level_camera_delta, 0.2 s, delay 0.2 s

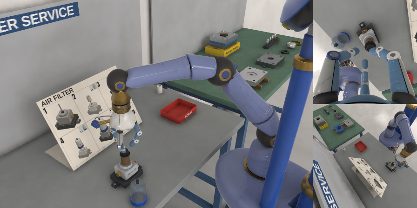R -119 651 793, 0 100 0, 15 0 99, 29, tips 0 -24 145, 19 11 145, -20 11 145. Base. Camera 1699, -1 52 85, 100 2 0

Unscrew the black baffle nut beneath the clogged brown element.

R494528515500612500506t500498501i503502501m498501501 B500500500
